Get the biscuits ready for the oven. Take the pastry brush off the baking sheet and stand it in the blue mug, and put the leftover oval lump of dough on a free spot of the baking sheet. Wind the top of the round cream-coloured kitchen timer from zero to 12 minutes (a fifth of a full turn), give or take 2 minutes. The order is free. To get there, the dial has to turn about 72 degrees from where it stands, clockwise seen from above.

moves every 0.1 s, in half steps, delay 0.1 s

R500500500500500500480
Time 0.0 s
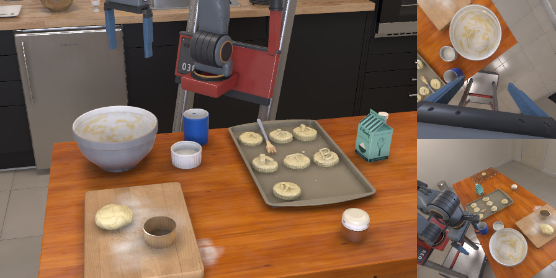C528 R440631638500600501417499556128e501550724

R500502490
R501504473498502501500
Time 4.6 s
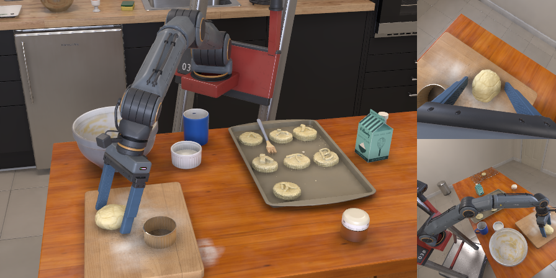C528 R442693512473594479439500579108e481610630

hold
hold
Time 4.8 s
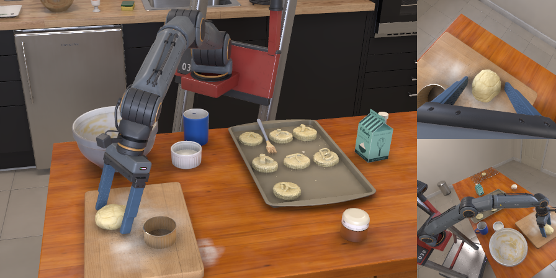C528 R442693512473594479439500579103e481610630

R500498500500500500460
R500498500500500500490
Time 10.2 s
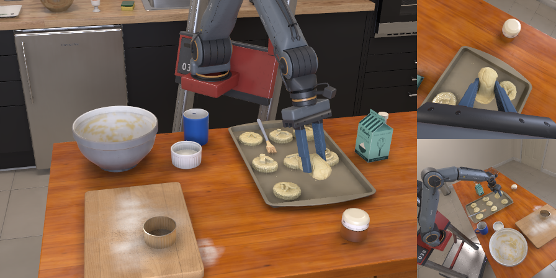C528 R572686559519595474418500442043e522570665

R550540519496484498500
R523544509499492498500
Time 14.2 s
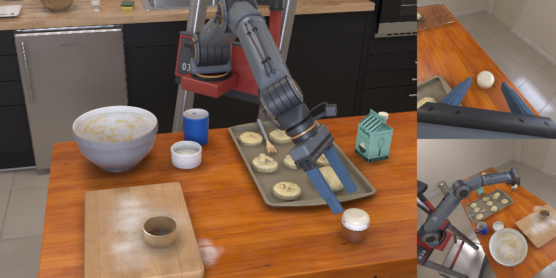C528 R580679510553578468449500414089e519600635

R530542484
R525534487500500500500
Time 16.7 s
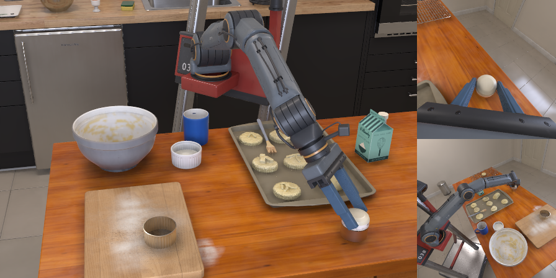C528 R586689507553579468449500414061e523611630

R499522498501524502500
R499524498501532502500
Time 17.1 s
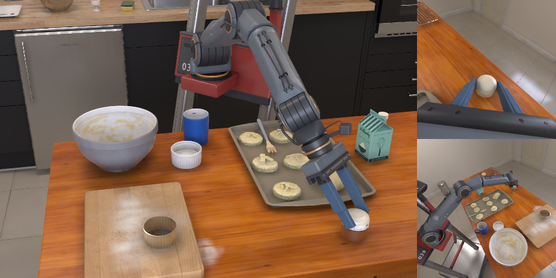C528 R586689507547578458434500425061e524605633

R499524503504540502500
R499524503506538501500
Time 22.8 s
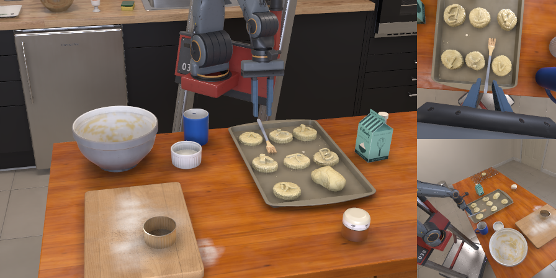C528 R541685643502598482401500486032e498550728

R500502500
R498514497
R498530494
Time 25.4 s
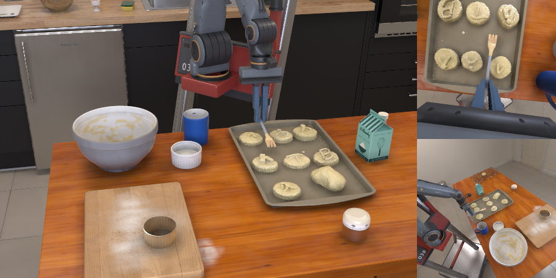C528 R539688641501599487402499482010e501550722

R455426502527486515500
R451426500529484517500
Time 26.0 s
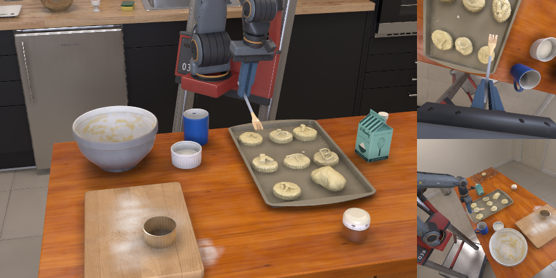C528 R524665640484598515407491464010e501550721

R445440494530484518500
R444444492530482518500
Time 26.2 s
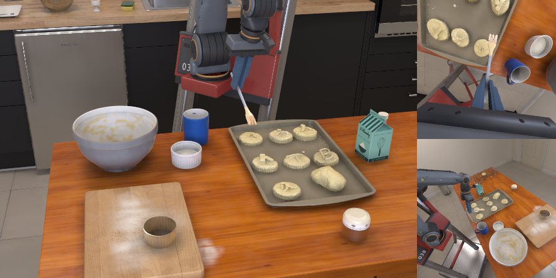C528 R518658640478595523410489458010e503550717

R443448491530482518500
R442452489530482518500
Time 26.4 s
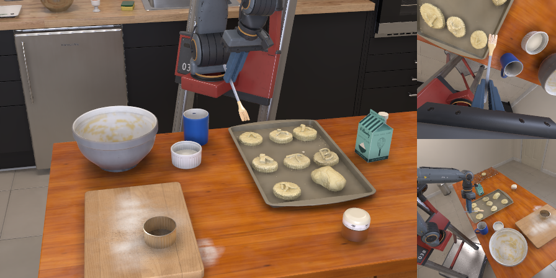C528 R513652639470590531413489451010e504550713

R440456490530484518500
R440458490529484517500
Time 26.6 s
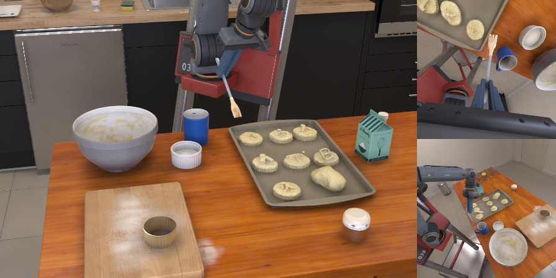C528 R506647638463585539417489445010e505551708

R440464487529482517500
R440468487530482518500
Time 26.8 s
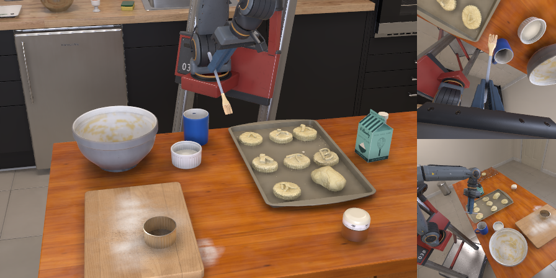C528 R500643637456578545421491439010e506552703

R439472489530482518500
R439474489529482517500
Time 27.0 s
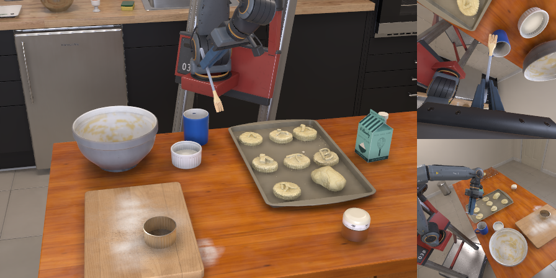C528 R494639635449570550426493434010e507553698

R442480489526484516500
R447484490525486515500
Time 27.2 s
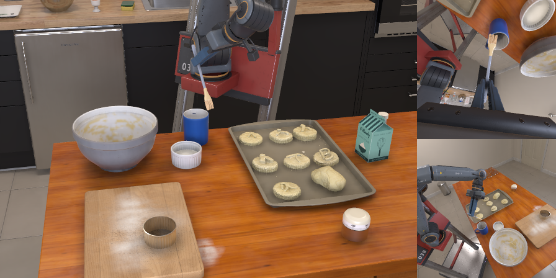C528 R488637634442562553430496428010e507554694

R457490493521488512500
R469492494514490510500
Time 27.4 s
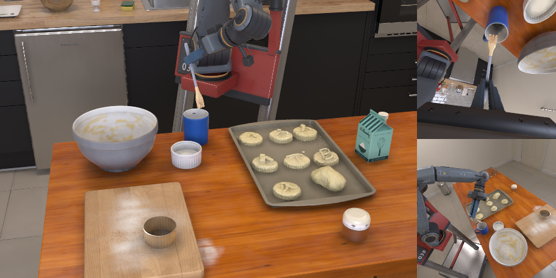C528 R482635633437554556434499425010e507555690

hold
hold
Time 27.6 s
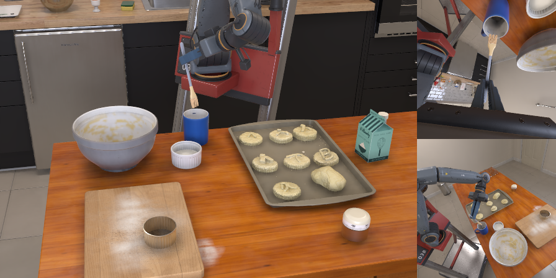C528 R479635633433549556436500423010e507556688

R500500500
hold
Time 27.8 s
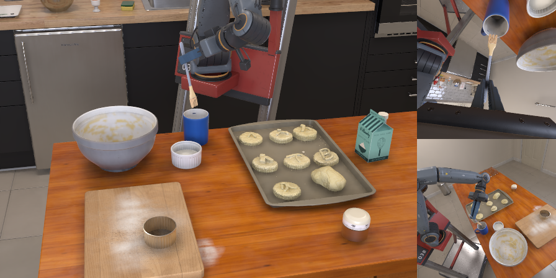C528 R479635633433549556436500423010e507556688

R500502500
R500516500
R499534498
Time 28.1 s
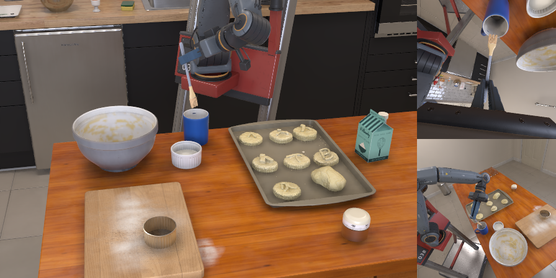C528 R479635633433550555436500423010e507556688

R501556497
R501572497
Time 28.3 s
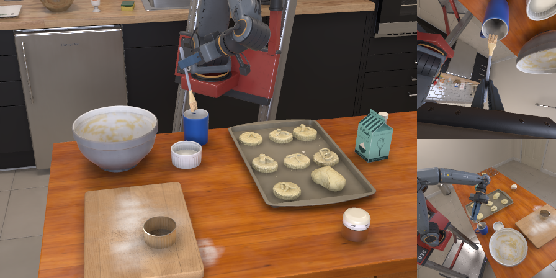C528 R479640632433549556436500423010e508557686

R502582499
R500580500
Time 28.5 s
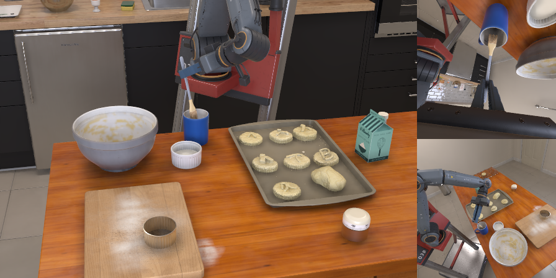C528 R479648632433549556436500423010e508558683

R500566500
R500550500
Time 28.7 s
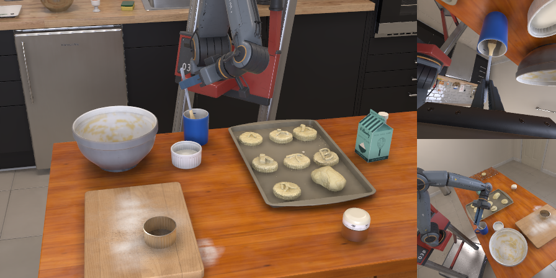C528 R479656632433549556436500423010e509560679

R501534502
R500520500
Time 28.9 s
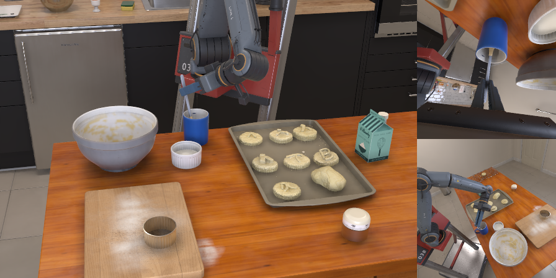C528 R479661632433549556436500423010e510561676

hold
hold
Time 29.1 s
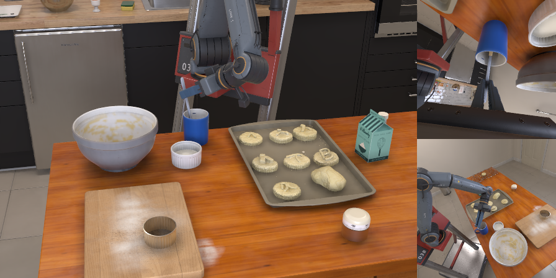C528 R479662632433549555436500423010e510562675

R500500500
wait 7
R500500500500500500532
hold
hold
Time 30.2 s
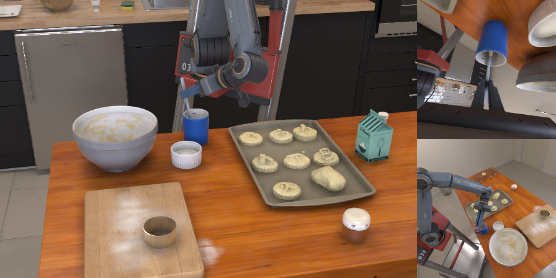C528 R479662632433549555436500423010e510562675

hold
hold
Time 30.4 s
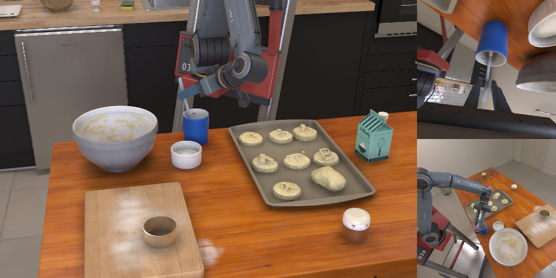C528 R479662632433549555436500423039e510562675

hold
hold
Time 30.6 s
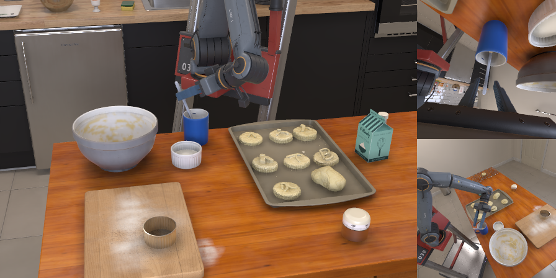C528 R479662632433549555436500423042e510562675

R505496497
R510490490
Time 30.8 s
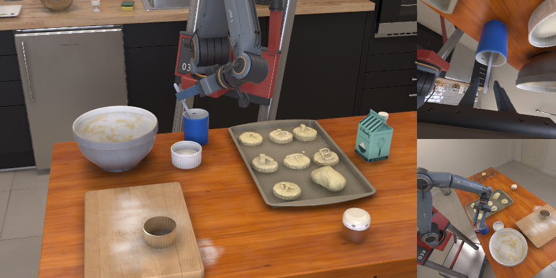C528 R479662632433549555436500423042e510562675

R519478482
R527466476
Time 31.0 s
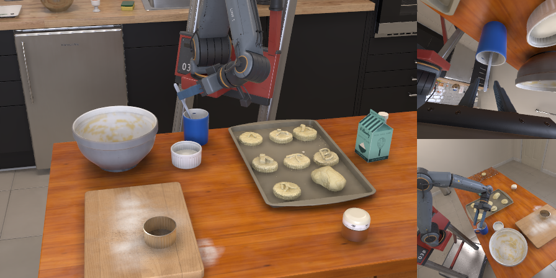C528 R481661631433549555436500423042e510562675

R536454471
R539444468
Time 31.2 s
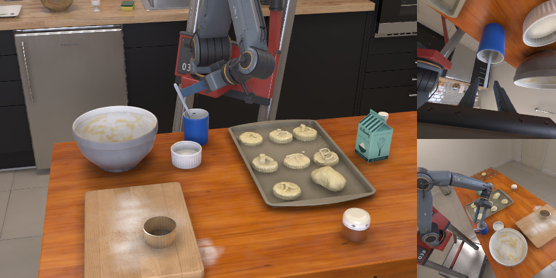C528 R484657628433550555436500423042e511562675

R539438468
R536436468
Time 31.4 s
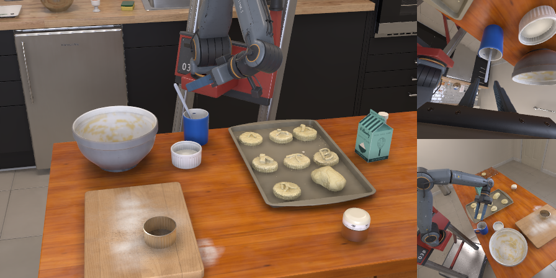C528 R489650625433550555436500423042e512562675

R531444474
R524458481
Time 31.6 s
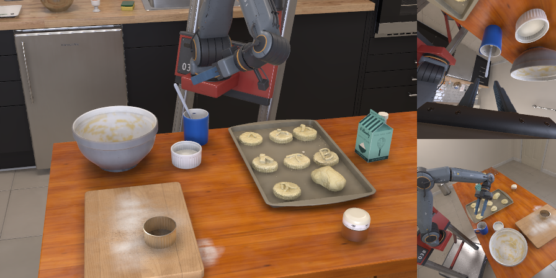C528 R492644621433550555436500423042e513563674

R512474489
hold
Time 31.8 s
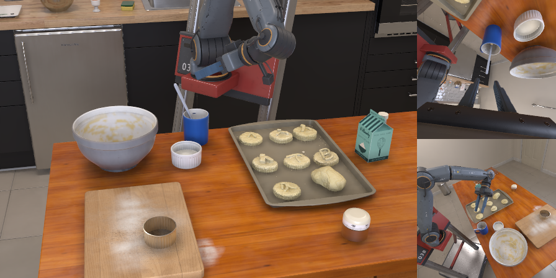C528 R495640620433550555436500423042e514563674

hold
hold
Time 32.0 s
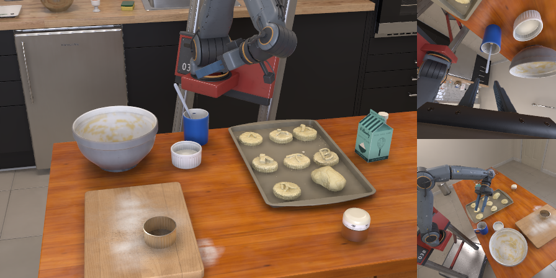C528 R495639619433550555436500423042e514563674

hold
hold
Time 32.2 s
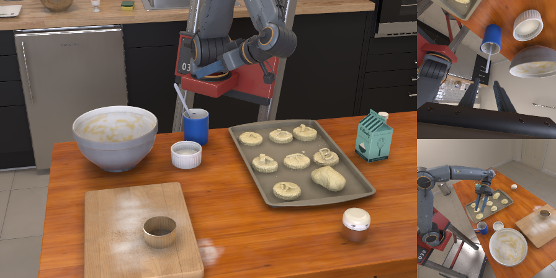C528 R495639619433549556436500423042e515563674

hold
hold
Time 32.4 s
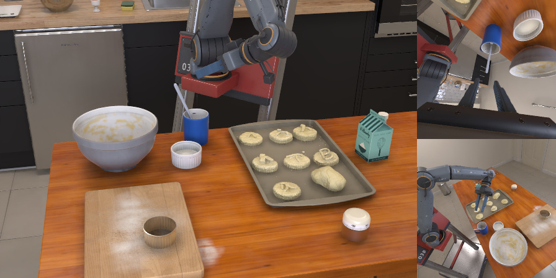C528 R495639619433549556436500423042e515563674

hold
hold
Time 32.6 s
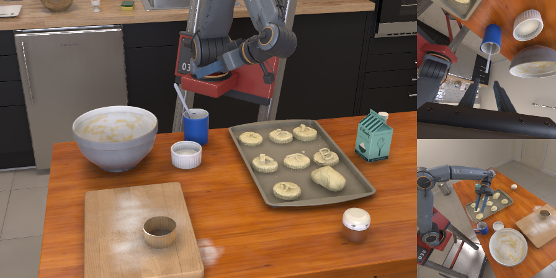C528 R495639619433549556436500423042e515563674

hold
hold
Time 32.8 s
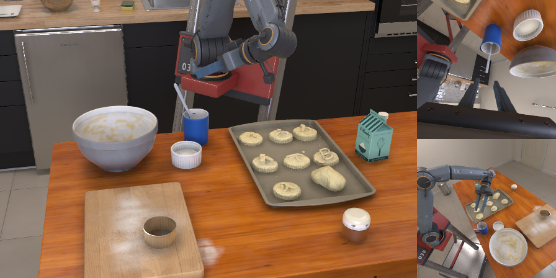C528 R495639619433549556436500423042e515563674

hold
hold
